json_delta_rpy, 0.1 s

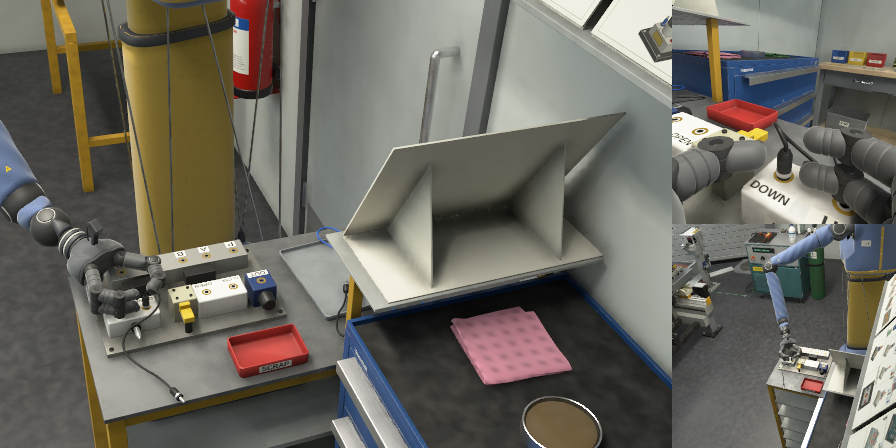R 782 -573 75, 95 28 -12, 28 -96 1, 26, tips 0 -25 159, 15 24 160, -15 23 160. Base. Camera 1937 -1088 1116, -63 52 -57, 60 80 6

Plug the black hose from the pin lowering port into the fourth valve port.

{"arm": {"position": {"x": -4.3, "y": -1.0, "z": 2.8}, "grip": 0.19, "thumb": {"thumb_x": 0.0, "thumb_y": -3.6, "thumb_z": 0.0}, "index": {"index_x": 0.0, "index_y": 3.7, "index_z": 0.1}, "middle": {"middle_x": 0.0, "middle_y": 3.0, "middle_z": -0.1}}}
